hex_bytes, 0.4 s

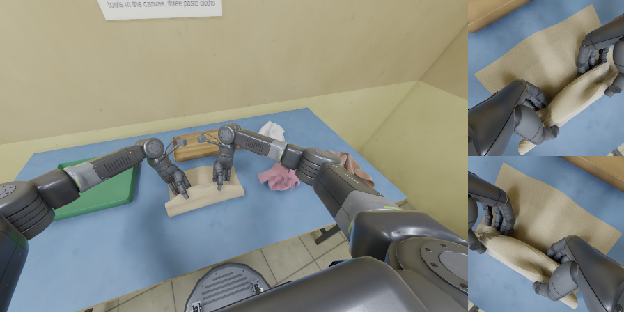R -59 563 339, -2 53 -85, -29 81 51, 36, tips 16 16 125, 21 69 126, 4 66 126, -13 66 122, -28 61 109. L -175 562 304, 47 53 -71, 2 -81 -59, 37, tips 16 -16 125, 21 -69 126, 4 -67 126, -13 -65 122, -28 -61 109. Base. Camera 601, 1 74 67, 100 -1 0

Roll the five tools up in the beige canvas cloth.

7F380B8177937EE7E7C5C8008008008008008008008008008008008008008008007F57F480786C7E681AC4B800800800800800800800800800800800800800800800800800800
